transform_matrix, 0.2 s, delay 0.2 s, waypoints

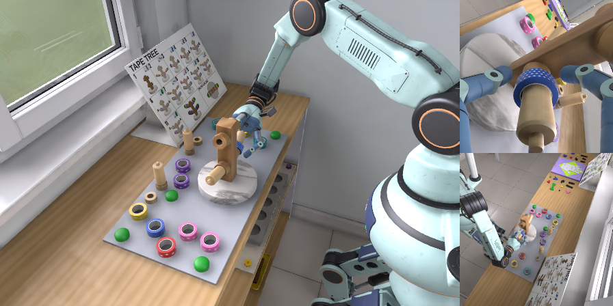R 441 -37 101, -1 96 -28, 90 13 42, 58, tips 0 -37 146, 32 19 146, -32 19 146. Base. Camera 147 674 708, 31 -71 -63, -92 -40 -1
matrix: -0.436 0.900 -0.007 0.441 0.252 0.129 0.959 -0.037 0.864 0.416 -0.284 0.101; gripper: 0.058; thumb: 0.000 -0.037 0.146; index: 0.032 0.019 0.146; middle: -0.032 0.019 0.146
base: 0.000 0.000 0.000

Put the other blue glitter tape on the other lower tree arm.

matrix: -0.442 0.897 -0.006 0.441 0.252 0.131 0.959 -0.055 0.861 0.422 -0.284 0.107; gripper: 0.062; thumb: 0.000 -0.039 0.146; index: 0.034 0.020 0.146; middle: -0.034 0.020 0.146
base: 0.000 0.000 0.001
